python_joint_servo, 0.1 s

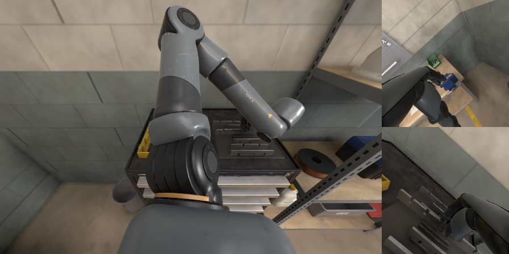R joints 149 84 60 136 116 81 43, -151 -556 61, 2 -17 -98, 17 -97 17, 0, tips 16 39 123, 24 55 125, 6 54 124, -13 41 58. L joints 114 44 -57 81 -99 103 -120, 498 -42 338, 0 0 -100, -100 0 0, 96, tips 17 13 122, 29 -106 123, 6 -107 125, -18 -107 121. Torso joints 634. Head -85 39. Camera 58 -86 436, 7 -77 -63, -100 -9 0
right.servo_j([2.592, 1.466, 1.039, 2.381, 2.025, 1.408, 0.750])
right.gripper.move(0.000)
right.move_thumb(0.016, 0.039, 0.123)
right.move_index(0.024, 0.055, 0.125)
right.move_middle(0.006, 0.054, 0.124)
right.move_ring(-0.013, 0.041, 0.058)
left.servo_j([1.989, 0.769, -0.995, 1.417, -1.720, 1.799, -2.088])
left.gripper.move(0.096)
left.move_thumb(0.017, 0.013, 0.122)
left.move_index(0.029, -0.106, 0.123)
left.move_middle(0.006, -0.107, 0.125)
left.move_ring(-0.018, -0.107, 0.121)
torso.move(0.634)
head.move(-1.481, 0.679)

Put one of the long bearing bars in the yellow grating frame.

right.servo_j([2.561, 1.439, 0.989, 2.375, 1.892, 1.506, 0.725])
right.move_thumb(0.022, 0.074, 0.105)
right.move_index(0.022, 0.034, 0.115)
right.move_middle(0.006, 0.038, 0.114)
right.move_ring(-0.013, 0.042, 0.057)
